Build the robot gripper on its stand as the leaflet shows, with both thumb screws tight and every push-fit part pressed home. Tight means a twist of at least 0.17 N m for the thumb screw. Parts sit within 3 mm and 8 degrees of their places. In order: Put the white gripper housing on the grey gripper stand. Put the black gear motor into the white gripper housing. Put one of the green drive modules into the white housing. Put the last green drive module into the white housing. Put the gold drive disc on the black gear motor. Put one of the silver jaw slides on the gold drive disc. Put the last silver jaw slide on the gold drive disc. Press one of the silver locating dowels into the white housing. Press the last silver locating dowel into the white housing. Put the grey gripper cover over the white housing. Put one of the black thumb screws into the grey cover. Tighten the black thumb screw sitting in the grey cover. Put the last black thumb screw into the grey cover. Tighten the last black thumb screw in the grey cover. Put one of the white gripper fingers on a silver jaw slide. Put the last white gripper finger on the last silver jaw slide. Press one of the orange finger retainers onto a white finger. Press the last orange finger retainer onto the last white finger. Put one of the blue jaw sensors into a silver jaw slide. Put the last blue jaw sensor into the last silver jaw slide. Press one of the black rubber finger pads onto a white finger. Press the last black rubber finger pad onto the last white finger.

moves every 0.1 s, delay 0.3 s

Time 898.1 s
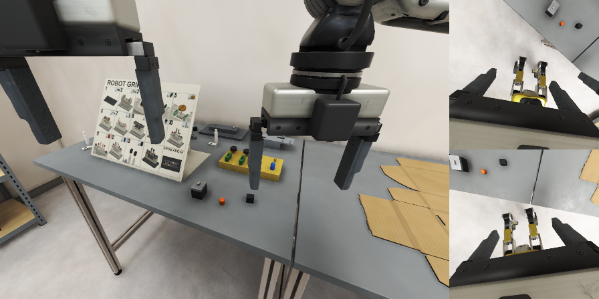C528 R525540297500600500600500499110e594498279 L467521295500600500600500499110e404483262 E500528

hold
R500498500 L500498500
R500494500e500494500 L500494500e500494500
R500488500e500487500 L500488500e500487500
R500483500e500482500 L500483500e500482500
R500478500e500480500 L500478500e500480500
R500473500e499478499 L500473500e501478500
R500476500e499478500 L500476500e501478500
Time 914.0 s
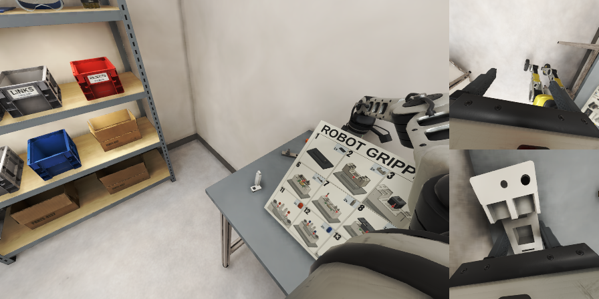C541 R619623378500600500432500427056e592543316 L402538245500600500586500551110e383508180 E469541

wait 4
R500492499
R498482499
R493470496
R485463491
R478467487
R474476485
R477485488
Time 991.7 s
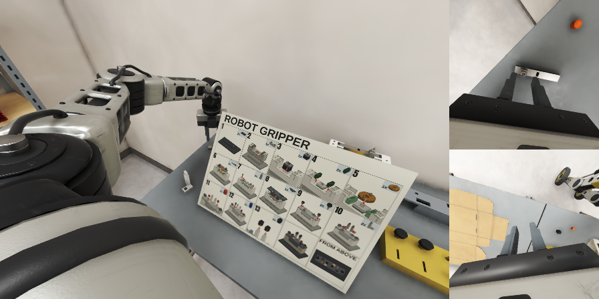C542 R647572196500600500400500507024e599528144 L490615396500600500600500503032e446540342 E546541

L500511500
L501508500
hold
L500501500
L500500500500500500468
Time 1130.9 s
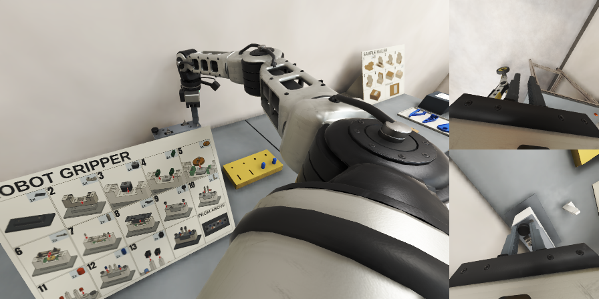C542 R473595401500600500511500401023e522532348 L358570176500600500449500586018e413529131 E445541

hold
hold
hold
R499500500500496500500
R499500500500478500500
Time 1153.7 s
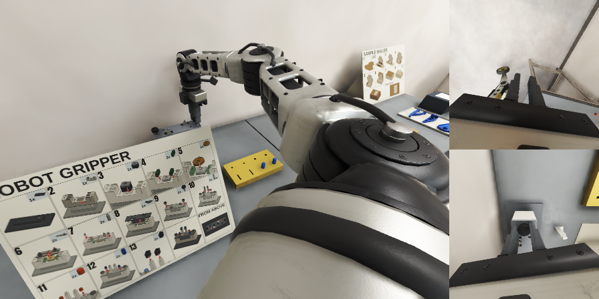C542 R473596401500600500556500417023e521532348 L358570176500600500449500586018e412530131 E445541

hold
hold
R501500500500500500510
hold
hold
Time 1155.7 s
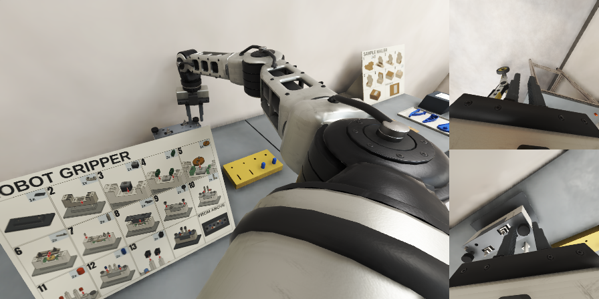C542 R473595401500600500597500526033e522533348 L358570176500600500449500586018e412530131 E445541

R500500500500500500467
R500500500
hold
hold
hold
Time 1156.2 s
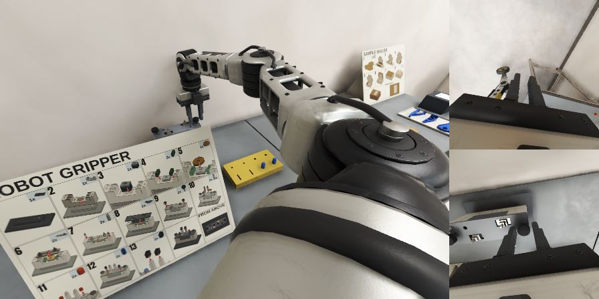C542 R473595401501600500585500552024e521533348 L358570176500600500449500586018e412530131 E445541

hold
R500500500500517500500
R500500500500534500500e500496500
R500501500500540500500
R500501501500541500500
R500501500500541500500
R500501500500537500500
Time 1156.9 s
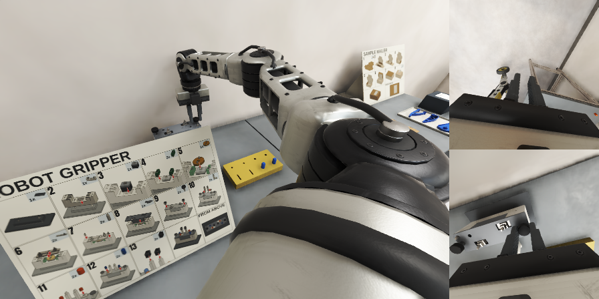C542 R473595401500600500595500530024e521532348 L358570176500600500449500586018e412530131 E445541

R500501500500524500500
hold
hold
hold
R500500500500515500500
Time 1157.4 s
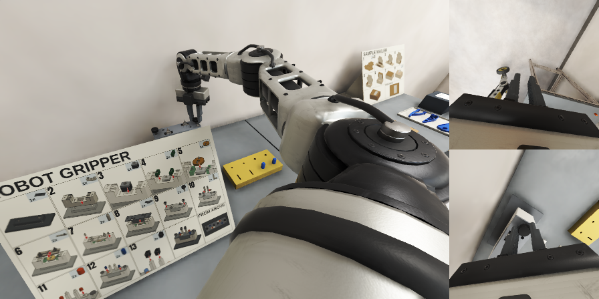C542 R473596401500600500594500466024e521532348 L358570176500600500449500586018e412530131 E445541

R500500500500527500500
R500500500500520500500
R500500500501508500500
hold
R500500501500500500500
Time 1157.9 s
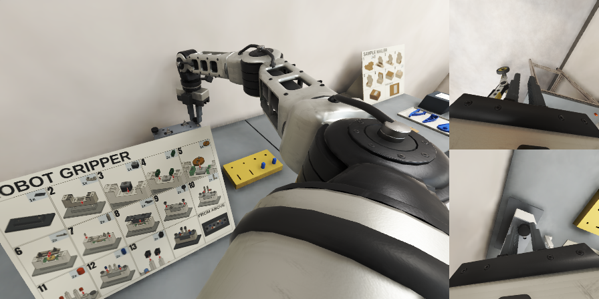C542 R473596401500600499585499447024e521532348 L358570176500600500449500586018e412530131 E445541

hold
hold
R500500500500514500500
R500500500500526500500
R500500500500520500500
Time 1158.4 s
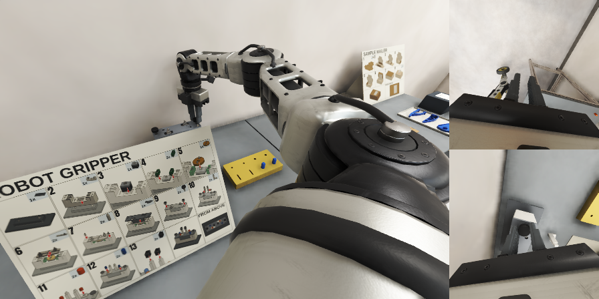C542 R473596401500600500581500442023e521532348 L358570176500600500449500586018e412530131 E445541

R499500500500509500500
hold
hold
R499500500500500500511
hold
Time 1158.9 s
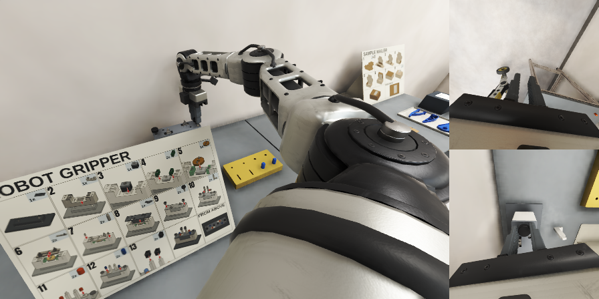C542 R473596401501600500564500423023e521532348 L358570176500600500449500586018e412530131 E445541

hold
hold
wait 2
R500492500
R500484499
R500482492
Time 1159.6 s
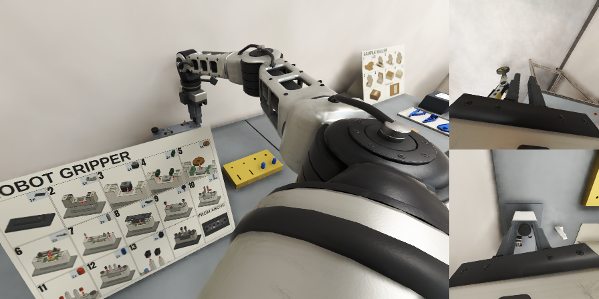C542 R473596401501600500564500423034e521532348 L358570176500600500449500586018e412530131 E445541

R500486482500501500500
R500496467500502500500
R501507454500502500500
R501515446500502500500e530498499
R500520446499502500500e524500498
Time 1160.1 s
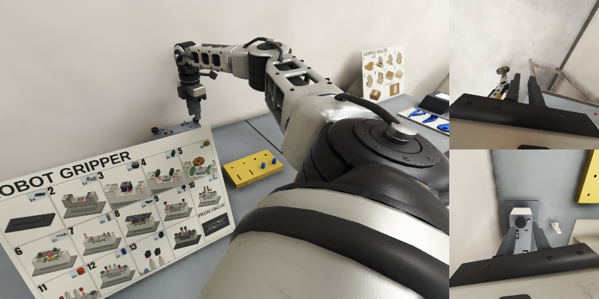C542 R473589397500600500563500423034e526529349 L358570176500600500449500586018e412530131 E445541

R500525455499502501500
R500527468
R500524482499501500500
R500518492
R500511497
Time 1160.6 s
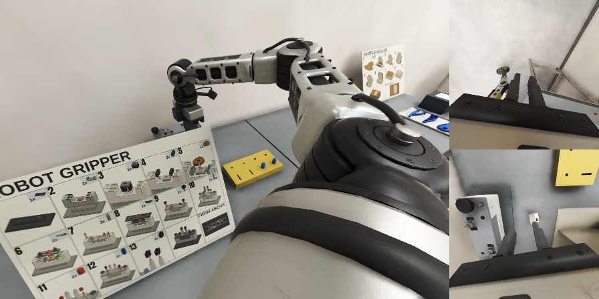C542 R473597371500600501560501420034e540529348 L358570176500600500449500586018e412530132 E445541

hold
hold
hold
R500511500
R500521500
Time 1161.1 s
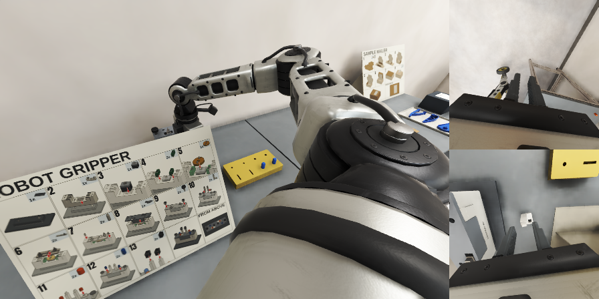C542 R473605366500600500560500420034e540532348 L358570176500600500449500586018e412530131 E445541

R500524500
R500522500
R500519500
R500515500
R500512501
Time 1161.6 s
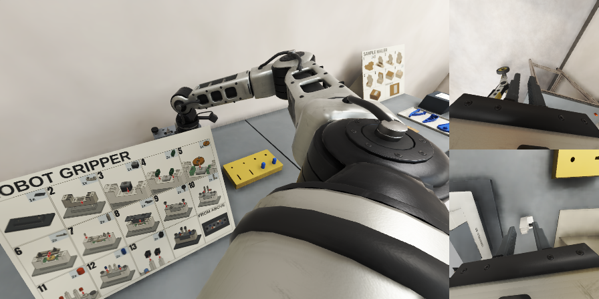C542 R473613366500600500560500420034e539534348 L358570176500600500449500586018e412530131 E445541

R500508500
R500504500
hold
R499500500
R499500500500500500465
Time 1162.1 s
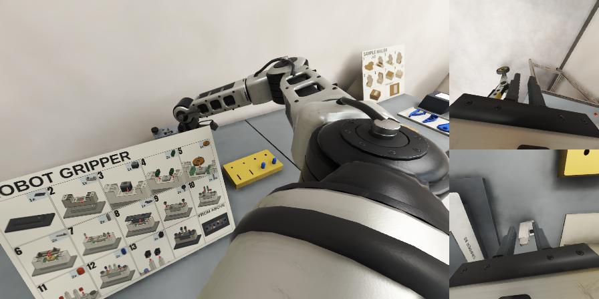C542 R473620366500600500560500420034e537537348 L358570176500600500449500586018e412530131 E445541

R500500500
hold
hold
hold
hold
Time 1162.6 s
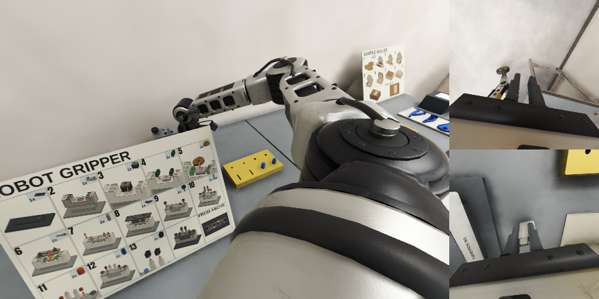C542 R473620366500600500560500420017e537537348 L358570176500600500449500586018e412530131 E445541

R500491500
R499480500
R497466503
R494456508500501500500
R486452516500504500500e490483501 Le500500501
R478453524500506499500
R471460531500506499500
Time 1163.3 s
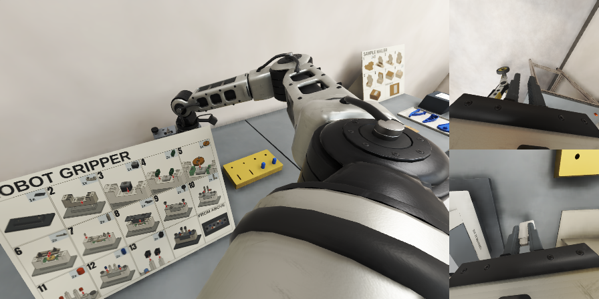C542 R472612367500600500560500420017e538534348 L358570176500600500449500586018e412530131 E445541

R468469535500506500500
R470478534500507500500
R475485529501506500500
R482495519501504500500
R489504512501503500500
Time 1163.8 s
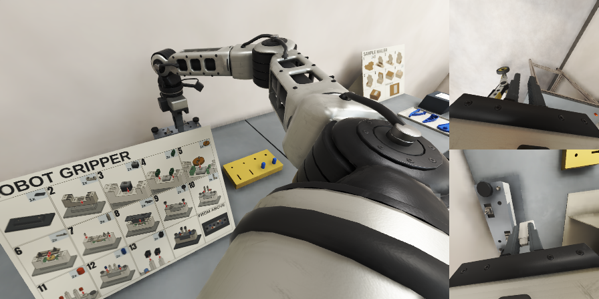C542 R460589381500600499552499414017e524527348 L358570176500600500449500586018e412530131 E445541

hold
R499502502
hold
hold
R500501500
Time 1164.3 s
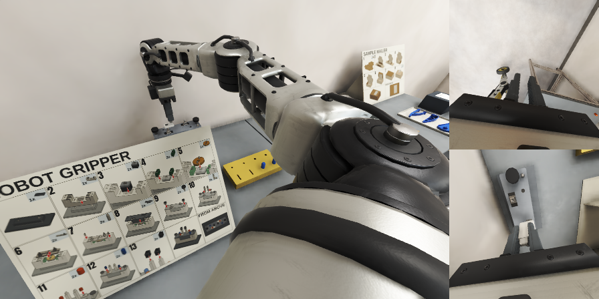C542 R452586390500600499545499411017e508528345 L358570176500600500449500586018e412530131 E445541

R501503501500501500500
R501504501500502501500
R501505501500502501500
R500506500
R500506500
R500505500
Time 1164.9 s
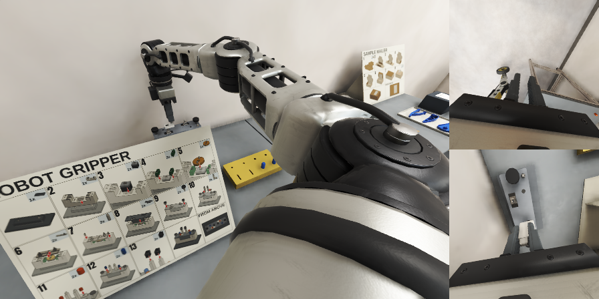C542 R452588391499600500543500410017e508529345 L358570176500600500449500586018e412530131 E445541

R500505500
R500506500
R500506500
R500506500
R500505500
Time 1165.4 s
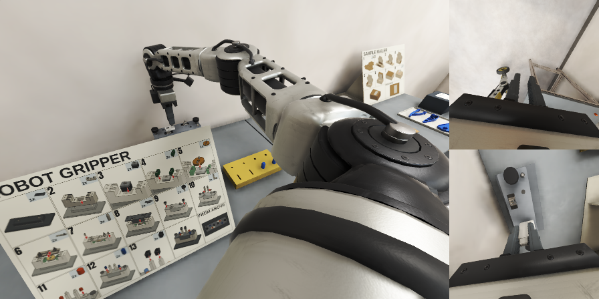C542 R452591391499600500543500410017e508530346 L358570176500600500449500586018e412530131 E445541

hold
hold
R500501500500500499511
hold
R500500500
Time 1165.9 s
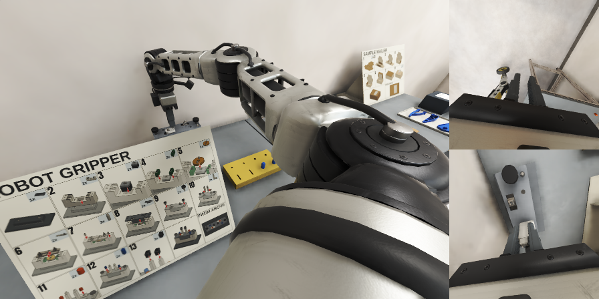C542 R452593391499600500543500410017e508531346 L358570176500600500449500586018e412530131 E445541

hold
hold
R500500500
hold
hold
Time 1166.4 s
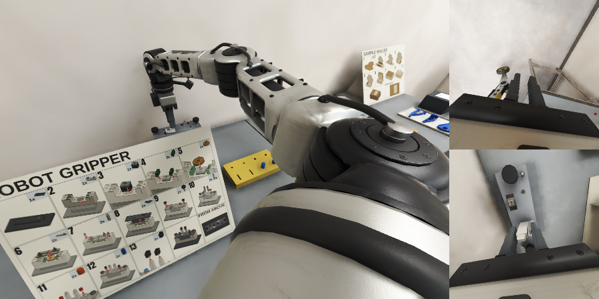C542 R452593391500600500543500410028e508531345 L358570176500600500449500586018e412530131 E445541

E505500
E521500
E547500
E576500
E604500
E628500
E647500
E660500
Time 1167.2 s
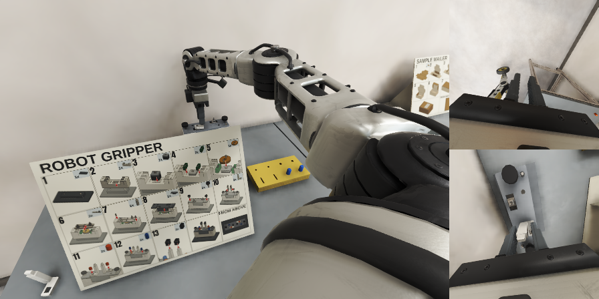C542 R488593397500600500523500403028e533531341 L350570208500600500469500595018e394530153 E458541

E667500
E667500
E660500
E646500
E626500
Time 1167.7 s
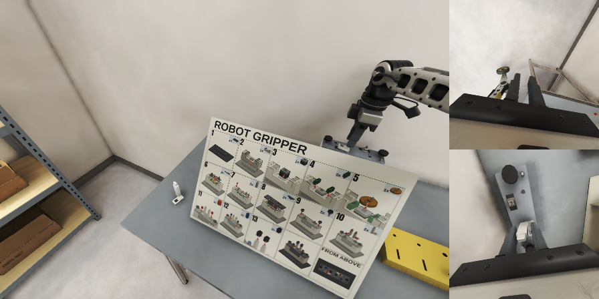C542 R627593340500600500436500423028e610531270 L393570334500600500556500583018e375530266 E510541

E602500
E573500
E543500
hold
hold
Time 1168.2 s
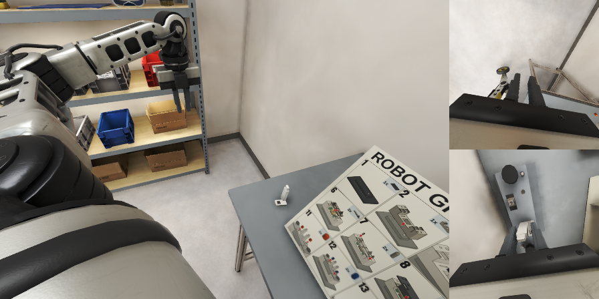C542 R669593243500600500403500475028e614531197 L476570377500600500594500534018e422530332 E546541

hold
hold
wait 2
R500492500 L507503495500505500500
R500483500 L514506488501512500500
R500473500 L524510481501520500500
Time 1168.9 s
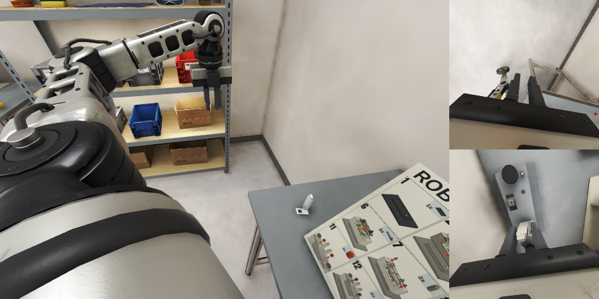C542 R669593225500600500401500485028e610531186 L492570379500600500597500524018e433530339 E552541

R499467499 L532513475501526500500e512498505
R493467494 L538517471502528500500e516497507
R486472488 L540518468502528500516e520499508
R474480478 L542518466501529499500e526501510
R464487471 L543518466501529499500e529501510
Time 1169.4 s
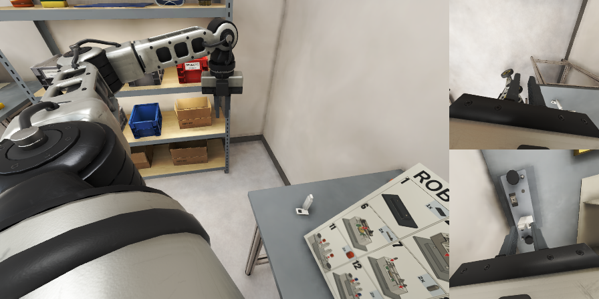C542 R669582225500600500401500485028e610526185 L502574371500600501600500496018e437530341 E552541

R463491470 L542518466501528499500e532502510
R467494474 L541518467501528499500e534503508
R475497480 L540518469501529498500e535504507
R483498486 L539517470501530498500e535505505
R491499493 L538516470501530498500e536504503
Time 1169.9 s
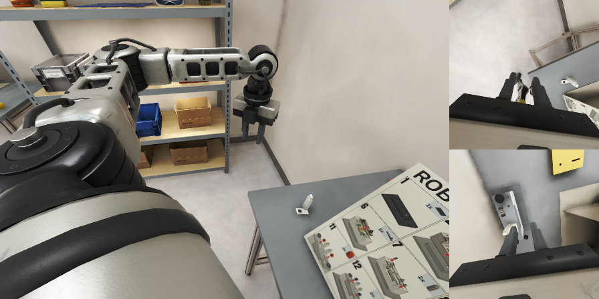C542 R655572214501600500401501485028e605522161 L524584353502600504583501445034e451530346 E552541

L537516470500530499500
L537516471500530498500
L537516471500530498500
L534517472500527498500
L530517476500524498500
